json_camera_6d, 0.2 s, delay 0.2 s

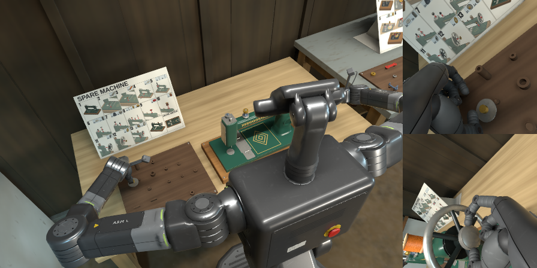R 412 -146 1216, -91 36 -22, -36 -42 83, 14, tips 3 27 107, 30 66 108, 6 45 69, -9 40 62, -21 40 56. L -290 169 1193, 8 66 75, 36 68 -64, 15, tips 17 -26 106, 17 -69 107, 6 -43 74, -10 -40 66, -21 -39 60. Base. Camera 1036, -8 -66 -75
{"right": {"position": [0.412, -0.146, 1.216], "rotation": [-0.205, -0.835, -0.511, -0.363, -0.421, 0.832], "gripper": 0.014, "thumb": [0.003, 0.027, 0.107], "index": [0.030, 0.066, 0.108], "middle": [0.006, 0.045, 0.069], "ring": [-0.009, 0.040, 0.062], "little": [-0.021, 0.040, 0.056]}, "left": {"position": [-0.290, 0.169, 1.193], "rotation": [0.927, -0.326, 0.184, 0.365, 0.677, -0.639], "gripper": 0.015, "thumb": [0.017, -0.026, 0.106], "index": [0.017, -0.069, 0.107], "middle": [0.006, -0.043, 0.074], "ring": [-0.010, -0.040, 0.066], "little": [-0.021, -0.039, 0.060]}, "base": [0.000, 0.000, 0.000]}

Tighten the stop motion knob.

{"right": {"position": [0.411, -0.145, 1.216], "rotation": [-0.205, -0.835, -0.511, -0.363, -0.420, 0.832], "gripper": 0.002, "thumb": [0.016, 0.030, 0.105], "index": [0.020, 0.063, 0.105], "middle": [0.006, 0.045, 0.069], "ring": [-0.010, 0.041, 0.062], "little": [-0.021, 0.040, 0.056]}, "left": {"position": [-0.290, 0.169, 1.193], "rotation": [0.927, -0.327, 0.182, 0.365, 0.677, -0.639], "gripper": 0.015, "thumb": [0.017, -0.026, 0.106], "index": [0.017, -0.069, 0.107], "middle": [0.006, -0.043, 0.074], "ring": [-0.010, -0.040, 0.065], "little": [-0.021, -0.039, 0.059]}, "base": [0.000, 0.000, 0.000]}
